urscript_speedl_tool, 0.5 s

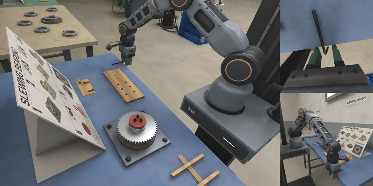R -37 481 864, 0 100 0, -52 0 85, 33. Base. Camera 482, 5 63 77, 100 -8 0

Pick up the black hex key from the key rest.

speedl(in_tool([0.000, 0.001, 0.006, 0.00, 0.00, 0.00]), a=5)
rq_move(164)
set_base([0.000, 0.000, 0.000])
